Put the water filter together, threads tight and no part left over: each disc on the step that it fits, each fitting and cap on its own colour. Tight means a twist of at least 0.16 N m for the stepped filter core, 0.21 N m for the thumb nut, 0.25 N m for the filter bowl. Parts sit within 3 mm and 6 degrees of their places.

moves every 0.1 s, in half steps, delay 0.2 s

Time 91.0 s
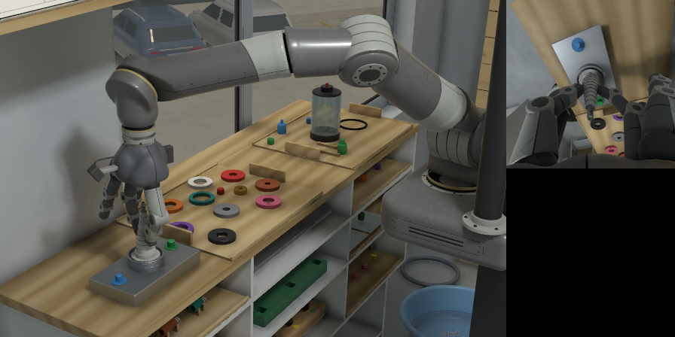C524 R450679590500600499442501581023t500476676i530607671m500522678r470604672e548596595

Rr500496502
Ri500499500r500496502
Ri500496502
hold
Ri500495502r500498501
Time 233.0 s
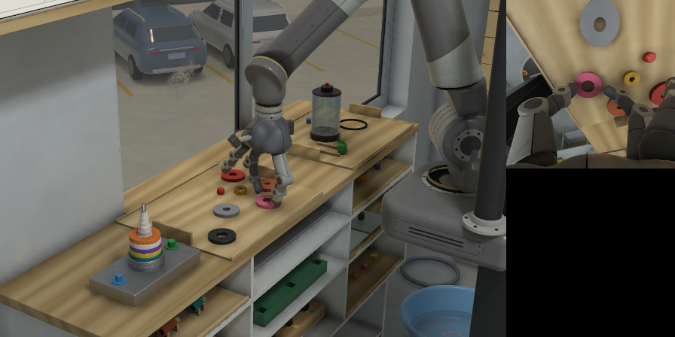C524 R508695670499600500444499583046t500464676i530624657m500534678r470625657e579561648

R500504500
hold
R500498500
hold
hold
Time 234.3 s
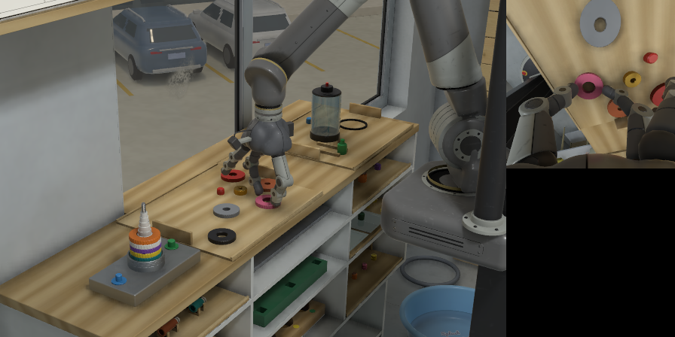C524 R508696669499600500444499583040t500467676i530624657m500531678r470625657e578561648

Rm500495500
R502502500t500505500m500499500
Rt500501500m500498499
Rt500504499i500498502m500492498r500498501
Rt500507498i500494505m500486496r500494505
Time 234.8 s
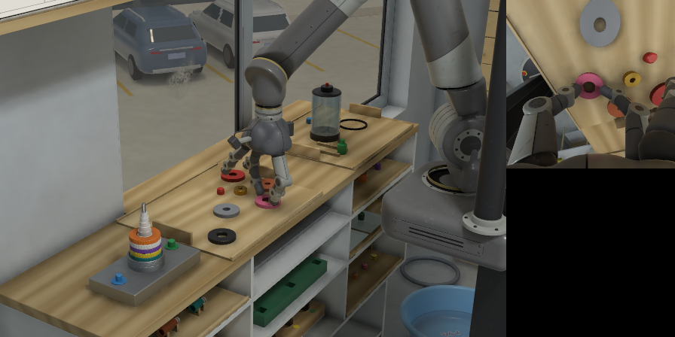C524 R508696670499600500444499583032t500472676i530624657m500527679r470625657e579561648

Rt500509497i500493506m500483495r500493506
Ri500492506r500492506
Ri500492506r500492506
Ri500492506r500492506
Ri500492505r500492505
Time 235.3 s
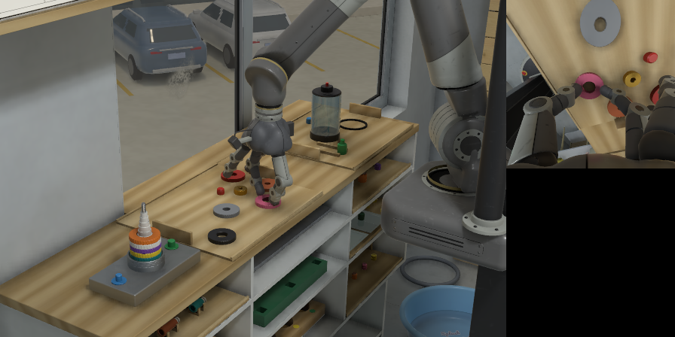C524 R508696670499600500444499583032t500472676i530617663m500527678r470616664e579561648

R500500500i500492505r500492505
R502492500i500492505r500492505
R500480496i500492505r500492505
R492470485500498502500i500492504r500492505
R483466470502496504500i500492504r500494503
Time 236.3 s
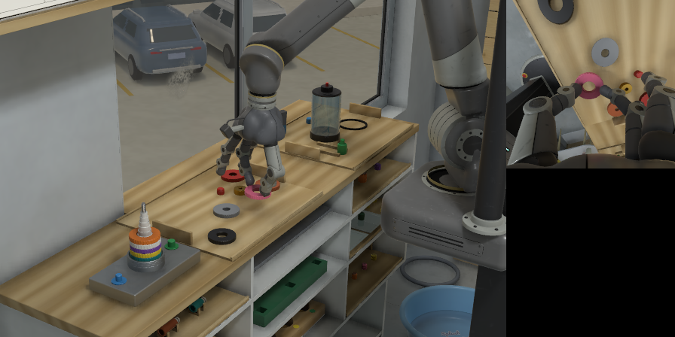C524 R501684658495600503440494580032t500472676i530596676m500527678r470597675e585559646

R449456421505492508500
R453456419505492508500
R457454418507492507500
R457454422507492509500
R455456423505490508500
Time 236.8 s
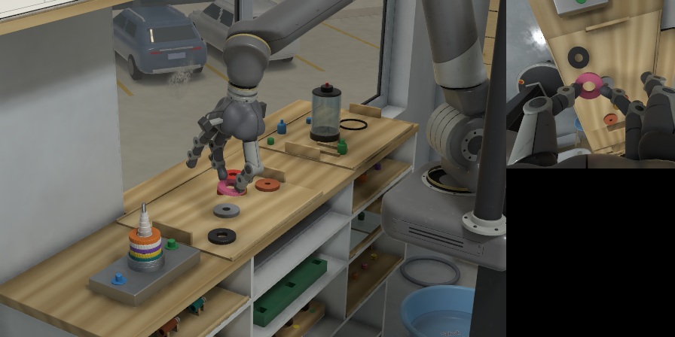C524 R488671635487599508434486574032t500472676i530595676m500527678r470596676e585559642

R454460417505492506500
R454468411505492506500
R454476411503492506500
R456480414502494504500
R460486416502496502500
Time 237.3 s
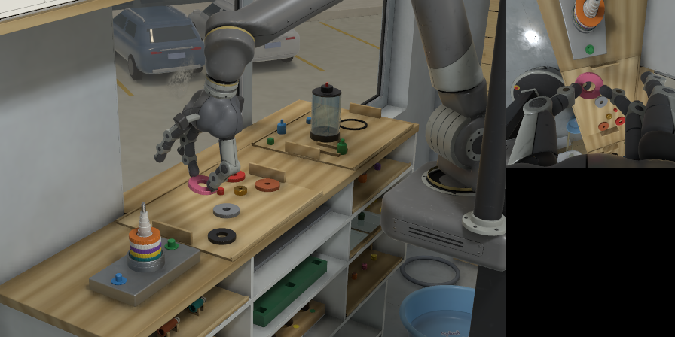C524 R476660611481597512430478568032t500472676i530595676m500527678r470596676e578561635

R463490420502496502500
R460492434500496504500
R459492454
R457498477500498502500
R455504493
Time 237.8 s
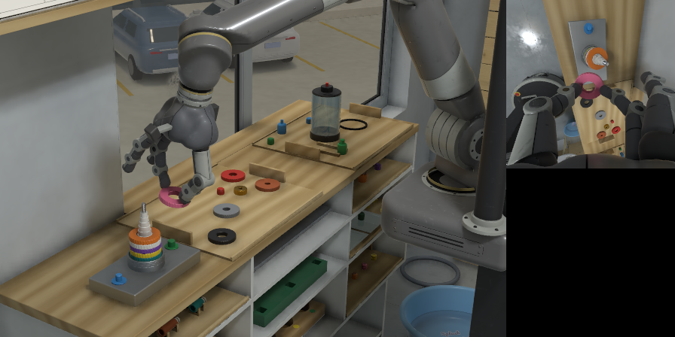C524 R465657590478597513428475565031t500472676i530595676m500527678r470596676e566568626

R456504503
R463504508
R475504507498500498500
R485506506496500496500
R491510505493500493500
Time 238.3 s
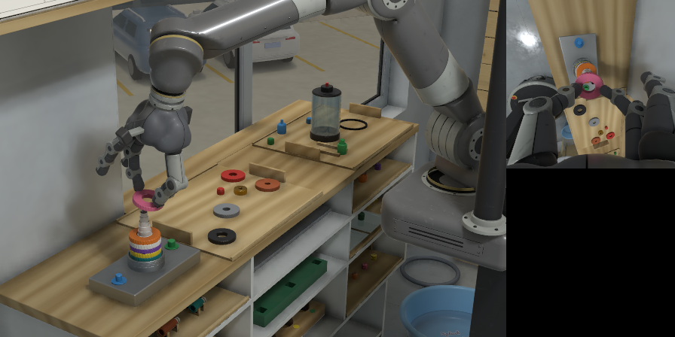C524 R453658589478597513427475564031t500472676i530595676m500527678r470596676e557574622

R494512505493498491500
R496516504493500489500
R496516502492500487500
R496516502490500487500
R496518502491500489500
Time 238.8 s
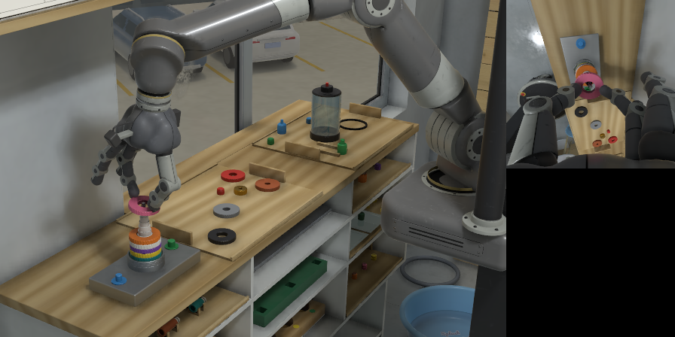C524 R451661590487599507425486565031t500472676i530595676m500527678r470596676e551578623

R498518502493500489500
R496516500495500491500
R496518502497500492500
R500516504498500496500
R502512502
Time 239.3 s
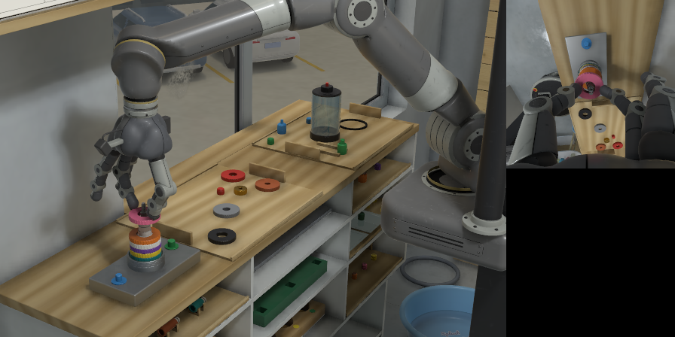C524 R450666590498600501424498565031t500472676i530595676m500527678r470596676e544583624

R502506502
R500502500
hold
hold
hold
R500502502
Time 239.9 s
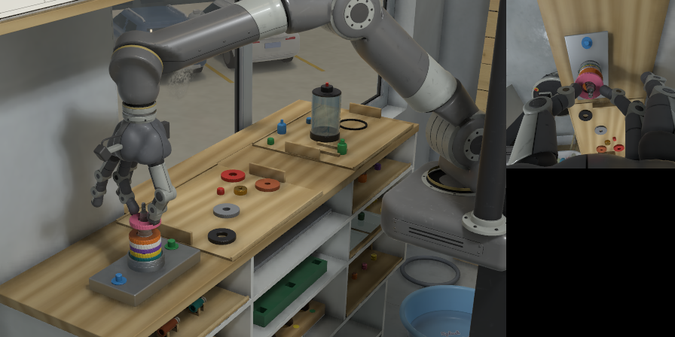C524 R450669590499600500425499566031t500472676i530595676m500527678r470596676e543584625

hold
R498504502
R498506502
R498508502
R500508502
R502510500
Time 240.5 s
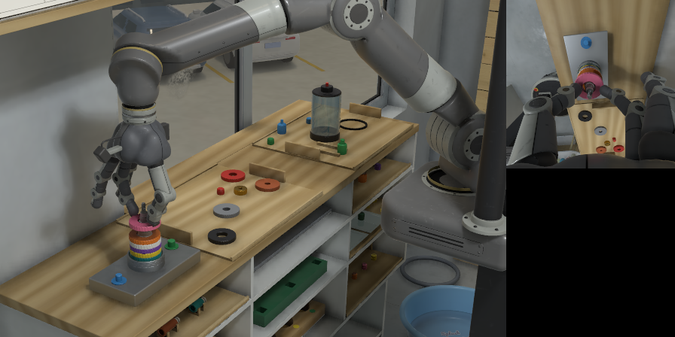C524 R450670591499600500424499566031t500472676i530595676m500527678r470596676e543585625

R502510500
R500510500
R500508500
R500506500
R500504500
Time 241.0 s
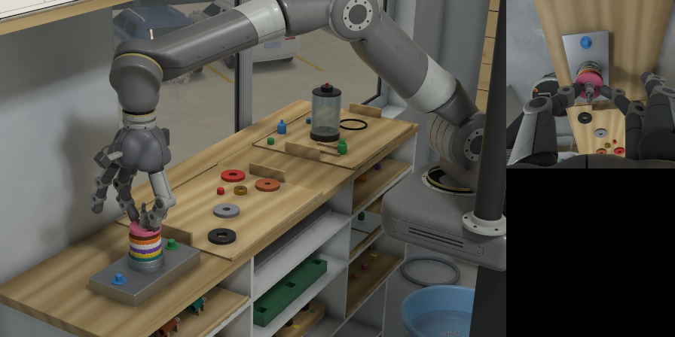C524 R450672591499600500424499566031t500472676i530595676m500527678r470596676e542585625

R500502500
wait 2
Rt500509497i500501500m500485495r500501499
Rt500503498i500511494m500492497r500511494
Rt500496500i500520488m500502499r500517490
Rt500493500i500522486m500507500r500521487
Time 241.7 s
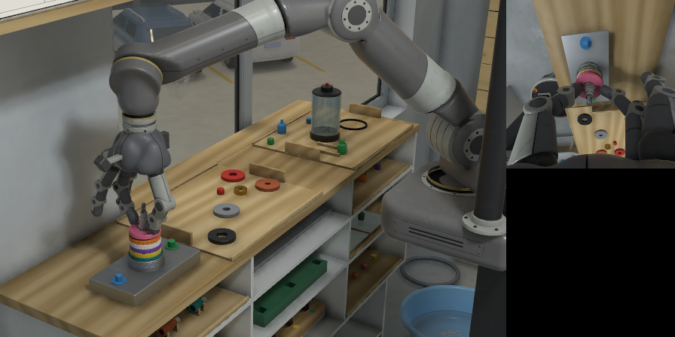C524 R450674591499600500425499566031t500472676i530596676m500527678r470596676e542585625

Rt500492500i500516489m500508500r500518488
Rt500495500i500512491r500514489
Ri500507494m500502500
hold
R502500502r500504496
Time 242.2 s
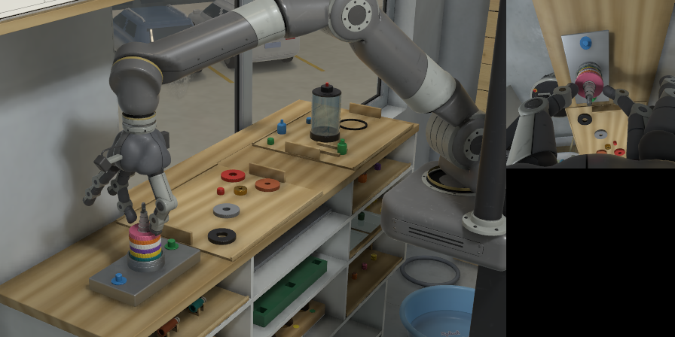C524 R450674591499600500424499566046t500465676i530622659m500534678r470622660e542585625

R507500509
R514498519i500503497e514486502
R521496528i500503497
R530494537500502498500
R540492550i500503497
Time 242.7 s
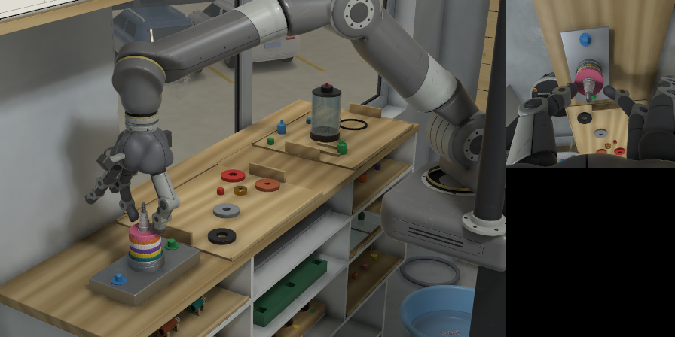C524 R451674593499600500425499566046t500465676i530620661m500534678r470622659e544584625

R549496559500502500500i500503497
R558508568500502500500i500503497
R564522569500504500500i500503497
R566534567
R563538561500502498500
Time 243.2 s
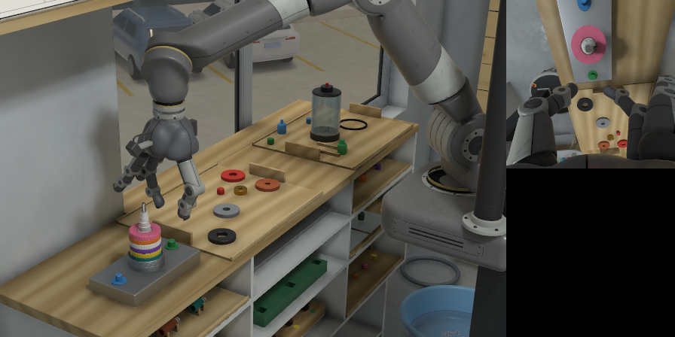C524 R465674609499600500426499567046t500465676i530617664m500534678r470622659e558571634

R557536556
R548534547502502498500i500506495
R538530536
R527528525500502500500
R516526518i500505496
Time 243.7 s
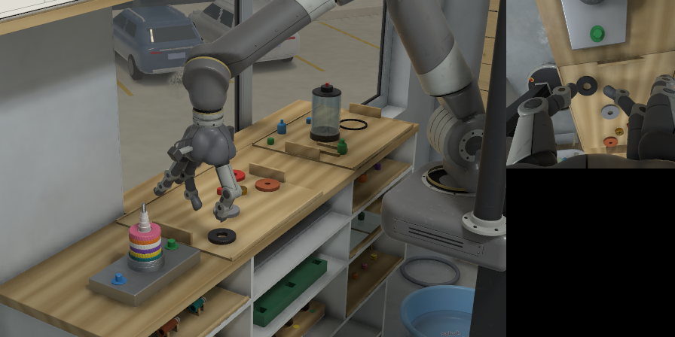C524 R479683624499600500427499569046t500465676i530616665m500534678r470622659e565567639

R509522511i500505496
R505520506i500505496
R502518502i500504496
R502514500
R500508500
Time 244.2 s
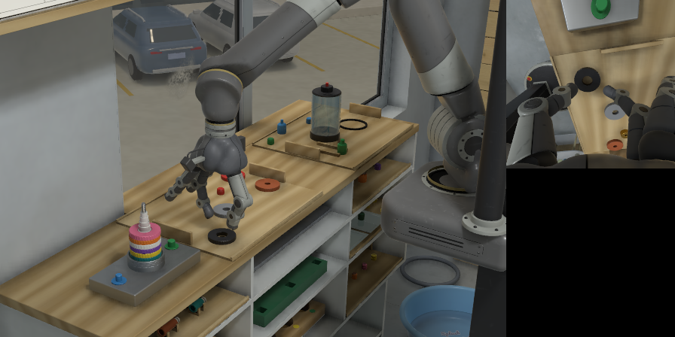C524 R484691629499600500428499569046t500465676i530622659m500534678r470622659e565567640

hold
hold
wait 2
R500502500
R500504500
R500506498
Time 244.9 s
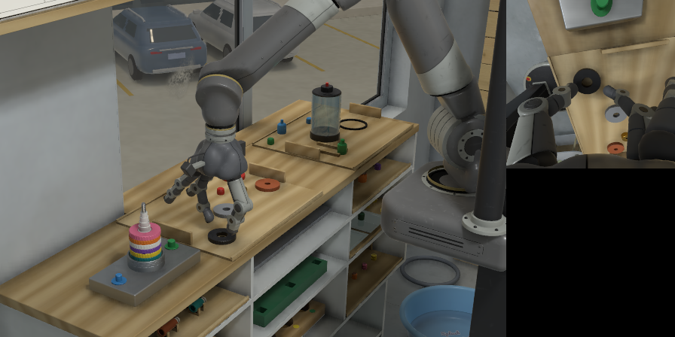C524 R484692629499600500428499569046t500465676i530624657m500534678r470622659e564567640

R500506498
R500508498
R502508498
R502508498
R500508500
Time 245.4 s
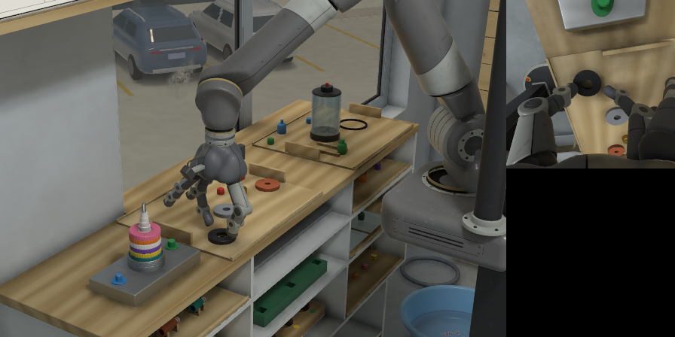C524 R484695628499600500428499569046t500465676i530624657m500534678r470622659e563567640

R500508500
R500506500
R500504500
R500500500
hold
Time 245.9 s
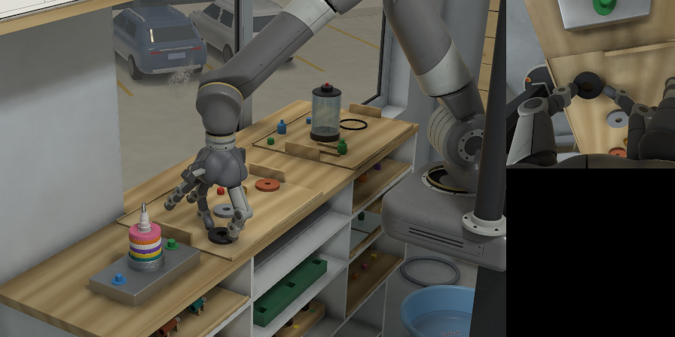C524 R484696628499600500428500569046t500465676i530624657m500534678r470622659e562568640

hold
R500500500t500500501
hold
hold
Rt500499500
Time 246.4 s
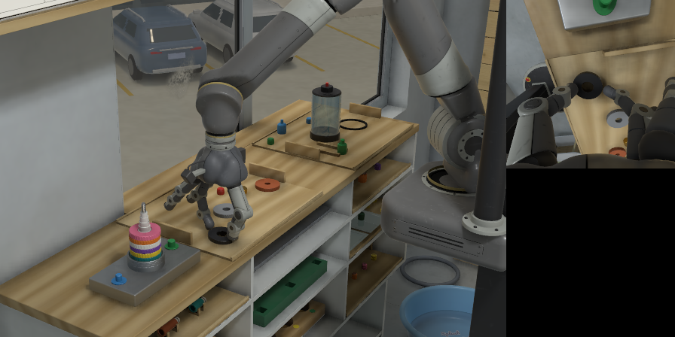C524 R484696628499600500428500569046t500464676i530624657m500534678r470622659e562568640

R500500500t500505500m500495500r500503497
R500498502t500506500
R500496502m500495500
Rt500506500m500495500
Rt500506500m500495500
Rt500506500m500495500
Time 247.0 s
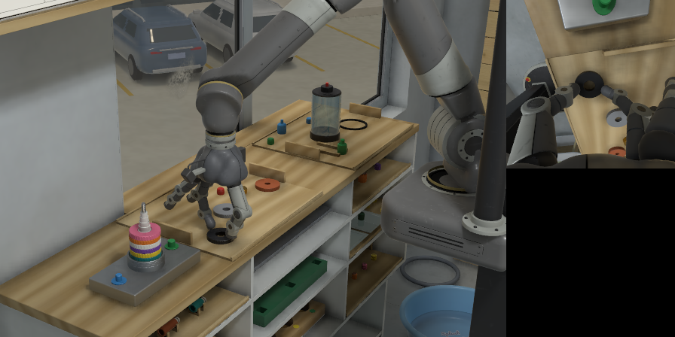C524 R484695628499600500428500569037t500469676i530624657m500529678r470621660e563568640

Rt500501500m500499500
Rt500504498i500498502m500494498r500502498
Rt500507497i500494505m500488496r500499501
Rt500510496i500493506m500484494r500495504
Ri500492506m500484495r500492506
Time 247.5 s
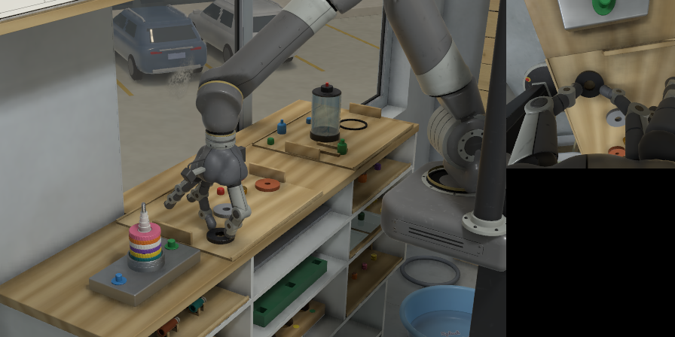C524 R484695628499600500428499569031t500473676i530624657m500527678r470621660e563568640

Rt500508498i500492506m500488496r500492506
R500502500t500506498i500492506m500490497r500492506
Rt500505499i500492505m500492498r500493505
R500502498t500504499i500492505m500494498r500497502
Ri500493504r500503498
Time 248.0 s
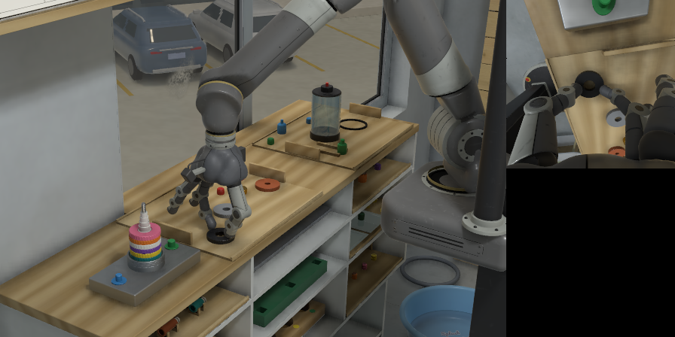C524 R484695628499600500428499569031t500472676i530613666m500527678r470612668e563568640

R500504500t500503499i500497502m500495498
Ri500501499m500496499r500505497
Ri500504498r500505496
Ri500506497
Rt500505499i500505497m500493498r500505496
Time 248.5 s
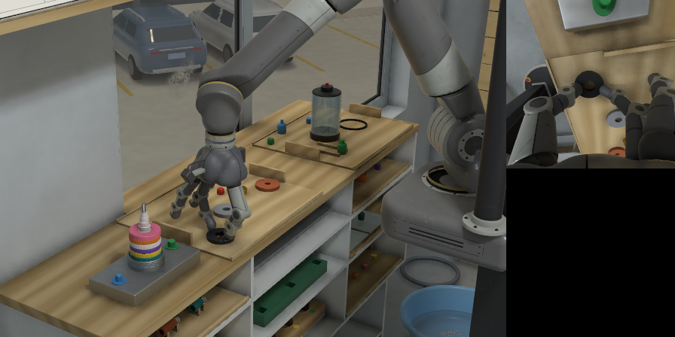C524 R484696628499600500428500569031t500472676i530606671m500527678r470612667e562568640

Rt500508497i500499500m500488496r500503498
Rt500510497i500496503m500485495r500499500
Ri500492505r500497502
Ri500492505r500496503
Ri500495503r500492505
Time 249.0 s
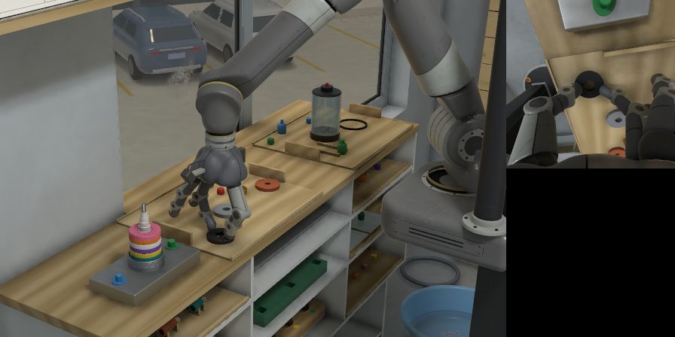C524 R484696628499600500428500569031t500472676i530609669m500527678r470612667e562568640

Ri500496502r500494504
Ri500496502r500497502
Ri500497501r500497501
Ri500497501r500498501
Ri500497501
R500498500i500496501r500496502
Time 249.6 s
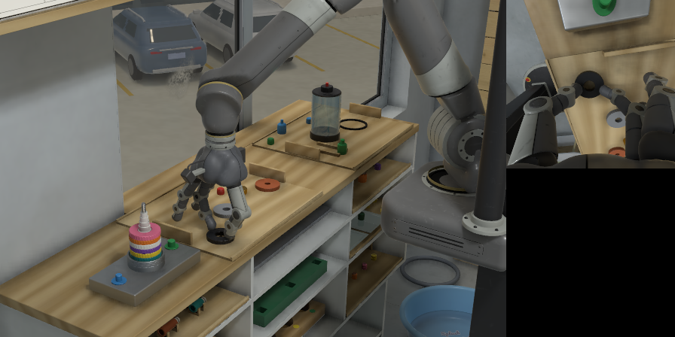C524 R484696628499600500428500569031t500473676i530598675m500527678r470604672e562568640

R500488500
R498476496502500500500
R495462491502500502500r500497501
R492452479505498506500
R492442465507498509500r500497501
R488432451507498511500r500496501
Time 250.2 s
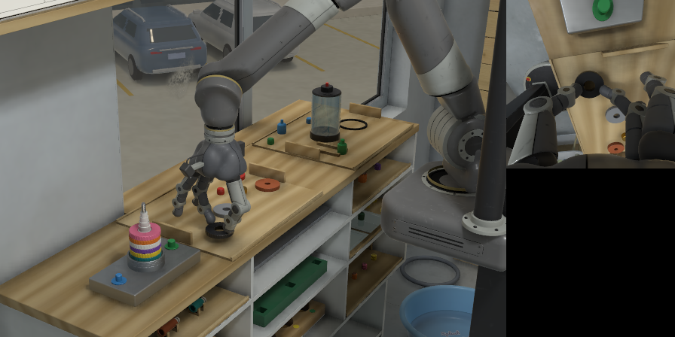C524 R483691627498600501428498569031t500473676i530594676m500527678r470599675e565567639

R482424444510496513500
R475424440510496513500
R473430435510496513500
R468438429507496511500
R463450424507498509500
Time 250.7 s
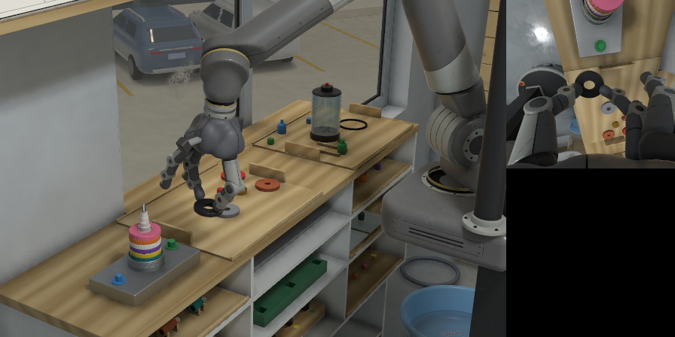C524 R478669612486599509427484566031t500473676i530594676m500527678r470594676e574563634

R457464424505500508500
R452478431502500504500
R448486449502500502500
R446492470
R448496488
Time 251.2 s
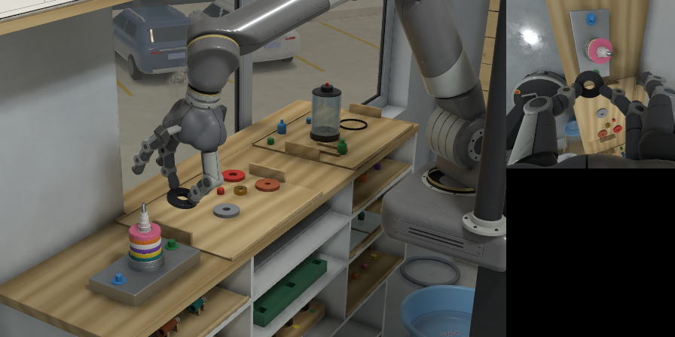C524 R468659593479597513427476564031t500473676i530594676m500527678r470594676e567567627

R454500503
R461502508
R470502505
R480502502498498500500
R488506503496498496500
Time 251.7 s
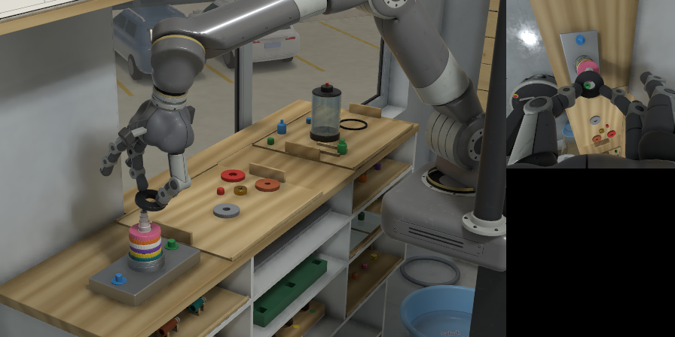C524 R455658589479597514428475564031t500473676i530594676m500527678r470594676e557575622

R494508505495500492500
R498510502493500491500
R498510500493500493500
R498510504495500492500
R496510504495500491500
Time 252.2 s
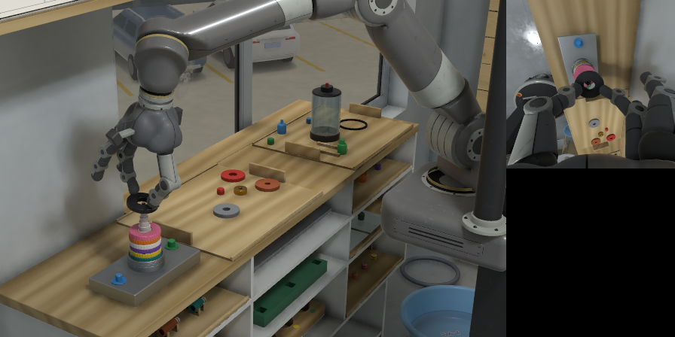C524 R451660590484598510426482565031t500473676i530594676m500527678r470594676e552578623

R496510504493500491500
R496508504493500491500
R498508504495500491500
R498508502495500491500
R498508502495500492500
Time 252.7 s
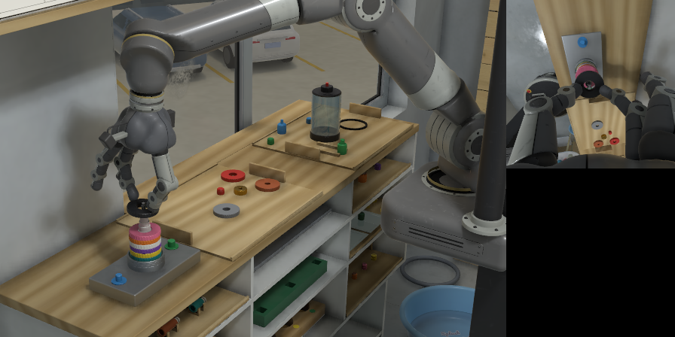C524 R451663591494600504425492565031t500473676i530594676m500527678r470594676e546582625

R498506502495500494500
R498504500498500496500
R500502500
hold
hold
